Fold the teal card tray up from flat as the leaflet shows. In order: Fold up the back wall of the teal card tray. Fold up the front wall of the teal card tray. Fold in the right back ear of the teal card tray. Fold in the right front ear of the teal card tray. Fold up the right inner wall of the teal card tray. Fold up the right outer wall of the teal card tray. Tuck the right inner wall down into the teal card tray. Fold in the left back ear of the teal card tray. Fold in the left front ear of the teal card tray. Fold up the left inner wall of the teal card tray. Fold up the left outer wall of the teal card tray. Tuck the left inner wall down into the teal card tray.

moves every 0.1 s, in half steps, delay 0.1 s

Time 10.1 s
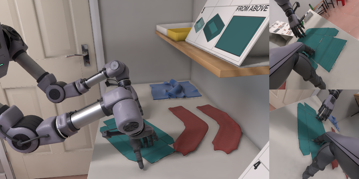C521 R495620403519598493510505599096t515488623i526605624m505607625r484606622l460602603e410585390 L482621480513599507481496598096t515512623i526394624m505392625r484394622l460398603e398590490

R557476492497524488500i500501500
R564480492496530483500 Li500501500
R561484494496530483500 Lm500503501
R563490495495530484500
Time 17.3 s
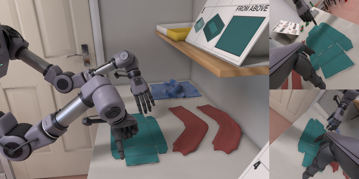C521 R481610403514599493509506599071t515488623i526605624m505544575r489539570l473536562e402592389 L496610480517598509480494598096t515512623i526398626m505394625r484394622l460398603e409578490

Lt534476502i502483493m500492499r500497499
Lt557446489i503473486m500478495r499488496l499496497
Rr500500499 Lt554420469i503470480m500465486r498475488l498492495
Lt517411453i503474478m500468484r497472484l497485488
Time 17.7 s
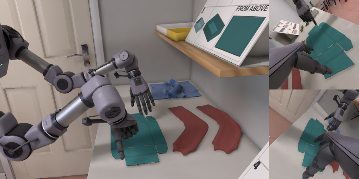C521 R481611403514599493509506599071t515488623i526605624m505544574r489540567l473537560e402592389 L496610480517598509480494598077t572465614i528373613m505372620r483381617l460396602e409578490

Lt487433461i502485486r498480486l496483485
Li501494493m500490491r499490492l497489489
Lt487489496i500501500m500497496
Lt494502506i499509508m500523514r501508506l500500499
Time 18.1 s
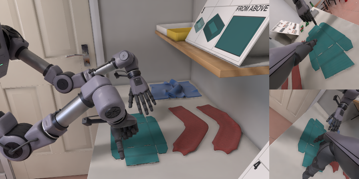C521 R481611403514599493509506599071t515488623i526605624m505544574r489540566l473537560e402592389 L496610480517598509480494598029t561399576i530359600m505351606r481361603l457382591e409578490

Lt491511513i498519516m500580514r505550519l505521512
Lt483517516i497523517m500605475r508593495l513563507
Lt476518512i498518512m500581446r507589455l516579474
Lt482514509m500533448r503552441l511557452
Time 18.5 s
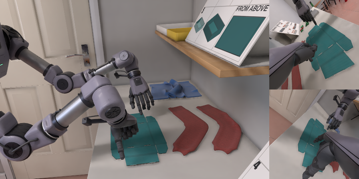C521 R481611403514599493509506599071t515488623i526605624m505544574r489540566l473537560e402592389 L496610480517598509480494598000t544415592i527382617m505457592r489451602l470444599e409578490

Lt489506501i499508504m500504477
Lt497503500m500500493l500502483
Lt499501499m500499495r500499494l500500495
R514504510500508500500t500503501i499492501 L495504484497502499500r500499496l500499497
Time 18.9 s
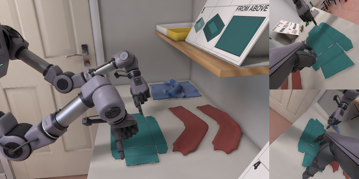C521 R481611403514599493509506599071t515488623i526605624m505544574r489540566l473537560e402592389 L496610480517598509480494598000t533422594i526390621m505461567r489463562l473465557e409578490

R534510528500524500500t500507501i499489501 L485510458490504499500m500499497
R552516540501534502500t500510501i499487501 L479516438487506499500t499500500
R561518544501538502500t500511500i499489496 L478518433484506498500
R565518542500538500500t500510498i499489491 L481520434484506498500
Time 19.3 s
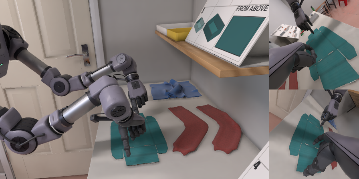C521 R490614409511599491530505595054t515498624i524590625m505544574r489540566l473537560e405589397 L492613469518598501483502599000t533422595i526390621m505460564r489462559l473464555e405582485

R568516542501540497500t500510493i499490487 L482522431484506498500
R565516542501540497500t500511489i499491488 L487532447489506498500
R562514541500540500500t500511486i500496493 L493550471
R562512541500540500500t500510490i500496497 L500554496497500499500
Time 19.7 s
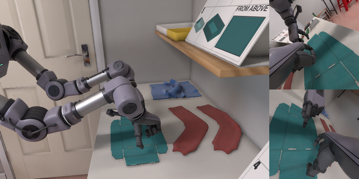C521 R503617417507599489555506583033t515512614i524577610m505544574r489540566l473537560e410583405 L489620457519598493487510599000t532422595i526390621m505460564r489462559l473464555e402584481

R562510545501540497500t500504495i500497499 L502540506
R562510545501540497500t500499501i500500499 L500528507
R561510544502540499500t500502500i500499500 L500526504
R547512532500530500500 L498534504
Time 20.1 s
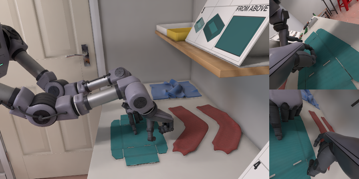C521 R515620426503599488576505565029t515516610i524576609m505544574r489540566l473537560e417573412 L490625459520598491487512598000t532422595i527385619m505460564r489462559l473464555e401585483

R521514515499516498500 L493540504
R501516502t500501499 L491540504i499509504
R495520496 Li499512506
R497518495 Li498515507
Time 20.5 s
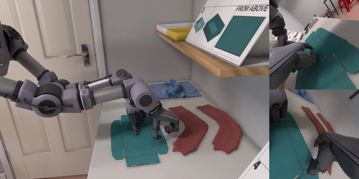C521 R519623429503599487580505559025t516519609i523575610m505544574r489540566l473537560e419569413 L491627460520597487487516598000t532422595i528378615m505460564r489462559l473464555e401586485

R496514493 Li498517508
R494514494 Li498518508
R492516495 Li498520509
R489512498 Li498521509
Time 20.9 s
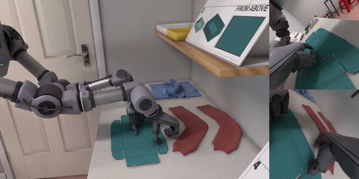C521 R518625428503599487580505559025t516519608i523575610m505544574r489540566l473537560e419570413 L491627459520597486487517598000t532422595i528379616m505460564r489462559l473464555e401586485

R484506498 Li498522509
R479506497 L489530498i498522509
R478506495 Li498523509
R478504495 Li497524509
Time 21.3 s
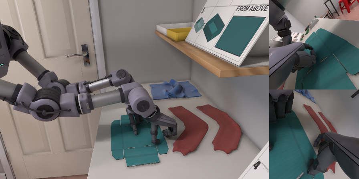C521 R516626428504599488580504559025t516519608i523574609m505544574r489540566l473537560e416574413 L491627459520597485487517598000t532422595i527381617m505460564r489462559l473464555e401586485

R478504495 Li498523508
R481504496 Li497525508
Ri500497500 Li497526508
Li497526508
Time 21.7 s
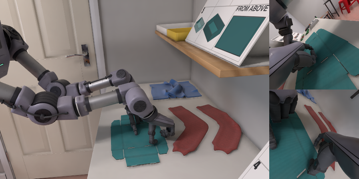C521 R515625427504599487581504559027t516518608i524578611m505544574r489540566l473537560e414577413 L491627458520597485488518598000t532422595i527383618m505460564r489462559l473464555e401586485

Ri500494499 Li497527508
Li497528508
R488506500i499493498 Li497529508
R492502498i499492498 Li497530507
R492496498 Li497531507
R492490498i499491497 Li497532507
R490486499i499491497 Li497535507
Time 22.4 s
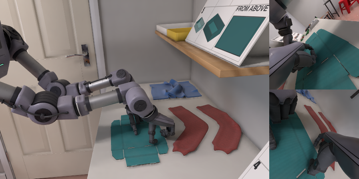C521 R515624427504599487581504559027t515518608i524577611m505544574r489540566l473537560e414576413 L491627458520597484488518598000t532422595i527384618m505460564r489462559l473464555e401586485

R486486500i499490497
R482484497 Li496536507
R477486498
R475488497i499490497 Li496536507
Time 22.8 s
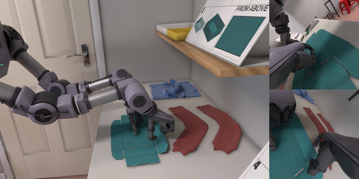C521 R513620427504599487581505559024t515518608i523571609m505544574r489540566l473537560e413577414 L491627458520597484488518598000t532422595i527385619m505460564r489462559l473464555e401586485

R478484500i500503501
R494488502i501506502
R516494502
R530508502i500503501 Li497535507
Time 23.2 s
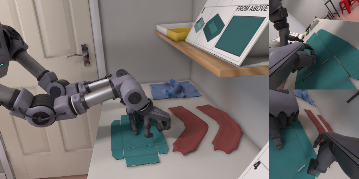C521 R511618427504599487580505559024t516519608i523572609m505544574r489540566l473537560e413577414 L491626458520597484487519597000t532422595i527386619m505460564r489462559l473464555e401586485

R528528503
R516540502i500501500 Li497534508
R500540500
R484528498 Li497532507
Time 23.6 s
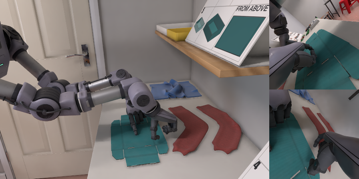C521 R517622427503599487580505559025t516519608i523574610m505544574r489540566l473537560e417572413 L491626458520597484488519597000t532422595i527386619m505460564r489462559l473464555e401586485

R470518498 Li497534507
R468502499
R473496498
R474490500502496503500i500495499 Li497534507
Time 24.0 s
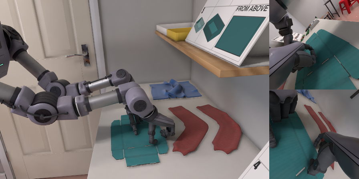C521 R514624426504599487581504559028t515518608i524580611m505544574r489540566l473537560e413578413 L491626458520597484488519598000t532422595i527386620m505460564r489462559l473464555e401586485

R471482500504488507500i499492498 Li497535507
R465482497504482509500i499490497
R456486495505478511500i499488497
R448498493503478512500i499487496
